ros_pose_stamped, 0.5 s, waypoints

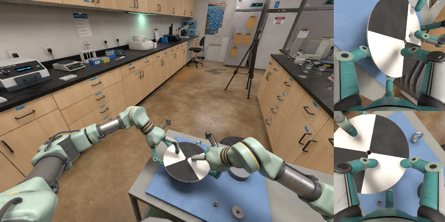R 508 44 108, 36 50 -79, 47 -83 -31, 56, tips 0 -36 138, 31 18 137, -31 18 137. L 492 175 99, 0 -71 -71, 0 -71 71, 56, tips 0 36 137, 31 -18 137, -32 -18 138. Base. Camera 108 37 597, 77 33 -55, 39 -92 0
right_pose: {position: {x: 0.5083, y: 0.0439, z: 0.1077}, orientation: {x: -0.924, y: -0.200, z: -0.241, w: 0.217}}
right_gripper: {position: 0.0556}
right_thumb: {thumb_x: 0.0000, thumb_y: -0.0363, thumb_z: 0.1375}
right_index: {index_x: 0.0306, index_y: 0.0177, index_z: 0.1373}
right_middle: {middle_x: -0.0309, middle_y: 0.0180, middle_z: 0.1372}
left_pose: {position: {x: 0.4920, y: 0.1752, z: 0.0987}, orientation: {x: 0.924, y: -0.002, z: -0.001, w: 0.384}}
left_gripper: {position: 0.0563}
left_thumb: {thumb_x: 0.0000, thumb_y: 0.0360, thumb_z: 0.1372}
left_index: {index_x: 0.0312, index_y: -0.0181, index_z: 0.1370}
left_middle: {middle_x: -0.0316, middle_y: -0.0179, middle_z: 0.1381}
base: {forward: 0.0000, left: 0.0000, turn_left: 0.000}

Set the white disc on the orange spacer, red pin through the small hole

right_pose: {position: {x: 0.5040, y: 0.0537, z: 0.0886}, orientation: {x: -0.924, y: -0.200, z: -0.241, w: 0.218}}
right_gripper: {position: 0.0549}
right_thumb: {thumb_x: 0.0000, thumb_y: -0.0362, thumb_z: 0.1376}
right_index: {index_x: 0.0309, index_y: 0.0178, index_z: 0.1374}
right_middle: {middle_x: -0.0301, middle_y: 0.0168, middle_z: 0.1364}
left_pose: {position: {x: 0.4883, y: 0.1856, z: 0.0790}, orientation: {x: 0.924, y: -0.002, z: -0.002, w: 0.382}}
left_gripper: {position: 0.0556}
left_thumb: {thumb_x: 0.0000, thumb_y: 0.0358, thumb_z: 0.1365}
left_index: {index_x: 0.0312, index_y: -0.0176, index_z: 0.1372}
left_middle: {middle_x: -0.0315, middle_y: -0.0169, middle_z: 0.1371}
base: {forward: 0.0002, left: 0.0000, turn_left: 0.000}
